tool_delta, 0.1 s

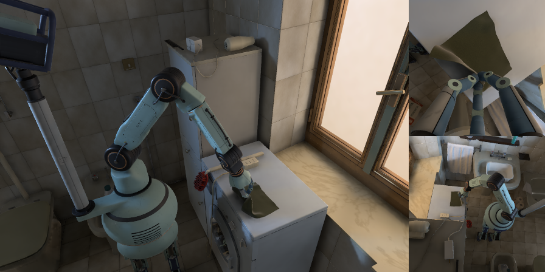R 128 864 810, 29 95 13, 78 -15 -61, 0, tips 0 -2 148, 8 5 148, -6 6 149. Camera 940, -4 56 83, 100 6 0

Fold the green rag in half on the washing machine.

R516508505509484500522t500520488i475486483m525483481
